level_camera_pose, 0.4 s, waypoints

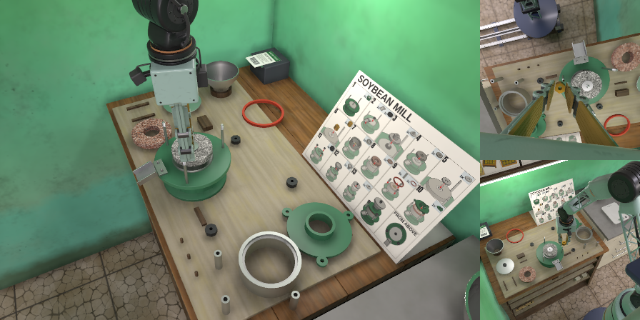R -123 607 631, 1 100 -2, -11 2 99, 29. Base. Camera 835, 0 72 70, 100 0 0
R469652408501600498489502599029 B500500500

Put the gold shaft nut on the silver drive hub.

R468657429500600500454500589013 B500499500
